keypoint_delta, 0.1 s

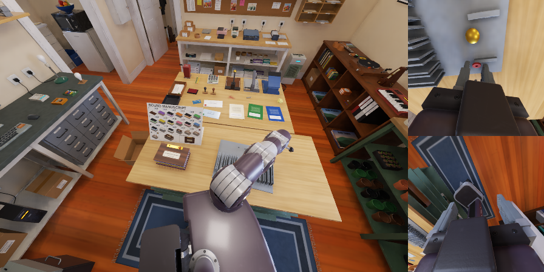R 380 615 -432, 1 100 -1, -41 0 -91, 94. L 483 893 485, -1 100 -1, 54 1 84, 29. Base. Head 80 53. Camera 921, 0 80 60, 100 0 0

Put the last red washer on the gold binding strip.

R499500500501500500501500500 L500507500501499501501499501 B500500500
